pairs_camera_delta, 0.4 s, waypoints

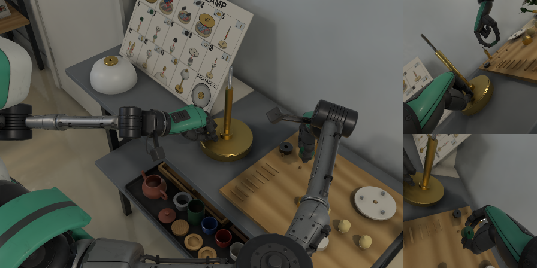R 236 36 942, 0 71 70, 17 -69 70, 27, tips 15 24 124, 24 65 125, 6 67 125, -10 40 59, -21 39 54. L 23 15 1046, 47 47 75, -80 59 12, 0, tips 9 -54 119, 16 -58 127, 6 -44 70, -10 -42 61, -21 -40 56. Base. Camera 770, 1 -71 -71

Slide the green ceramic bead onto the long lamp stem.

R: position x=-57 y=-75 z=-16 rotation rx=-0.2 ry=-0.2 rz=+0.1 grip=-17 thumb thumb_x=+0 thumb_y=+11 thumb_z=-2 index index_x=-1 index_y=-4 index_z=-1 middle middle_x=+0 middle_y=-8 middle_z=-2 ring ring_x=+0 ring_y=+1 ring_z=-3 little little_x=+0 little_y=+1 little_z=-3 | L: position x=+0 y=+13 z=+17 rotation rx=-0.9 ry=-1.6 rz=+1.2 grip=+1 thumb thumb_x=+6 thumb_y=+6 thumb_z=+4 index index_x=+2 index_y=+16 index_z=-5 middle middle_x=+0 middle_y=+1 middle_z=+0 ring ring_x=+0 ring_y=+0 ring_z=-1 little little_x=+0 little_y=+0 little_z=+0 | base forward=+0 left=+0 turn_left=+0.0
